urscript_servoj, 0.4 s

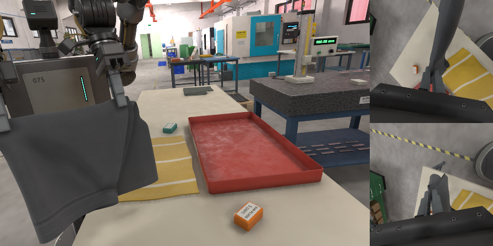R joints 136 15 -115 94 -70 24 77, 581 -139 321, 34 1 -94, -94 0 -34, 6. L joints 143 5 -127 92 -55 31 -93, 579 83 320, 34 0 -94, -94 0 -34, 7. Torso joints 644. Base. Camera 1082 -63 444, -79 50 -35, 56 83 -7
servoj([2.3806, 0.2695, -2.0038, 1.6412, -1.2303, 0.4244, 1.3451]) # right
rq_move(240) # right
servoj([2.4910, 0.0798, -2.2085, 1.6135, -0.9662, 0.5455, -1.6247]) # left
rq_move(239) # left
set_torso([0.644])
set_base([0.000, 0.000, 0.0000])

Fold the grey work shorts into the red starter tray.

servoj([2.3830, 0.2685, -2.0017, 1.6445, -1.2321, 0.4242, 1.3496]) # right
rq_move(245) # right
servoj([2.4940, 0.0798, -2.2073, 1.6151, -0.9691, 0.5465, -1.6209]) # left
rq_move(244) # left
set_base([0.015, 0.002, 0.2237])
